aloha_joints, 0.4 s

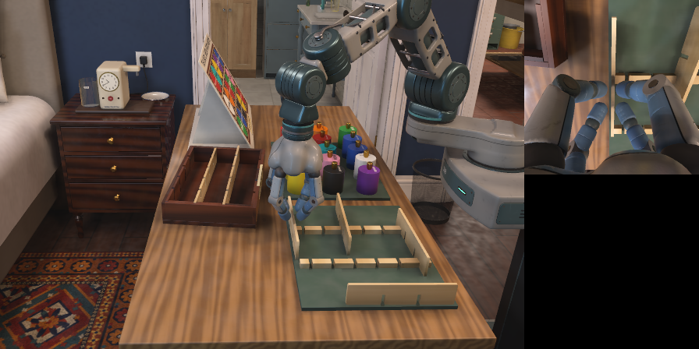R joints 25 -61 36 87 0 57 -99, 567 193 71, 0 0 -100, -71 70 0, 23, tips 0 -21 157, 21 0 157, 0 21 157, -21 0 157. Torso joints 593. Base. Camera 684 1111 585, -5 -90 -43, -100 4 2
[0.430, -1.065, 0.621, 1.519, 0.003, 1.000, -1.731, 0.15, 0.000, -0.021, 0.157, 0.021, 0.000, 0.157, 0.000, 0.021, 0.157, -0.021, 0.000, 0.157, 0.593, 0.000, 0.000, 0.000]

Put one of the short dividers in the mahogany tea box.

[0.433, -1.072, 0.648, 1.539, -0.001, 0.956, -1.723, 0.15, 0.000, -0.021, 0.157, 0.021, 0.000, 0.157, 0.000, 0.020, 0.157, -0.021, 0.000, 0.157, 0.593, 0.000, 0.000, 0.000]
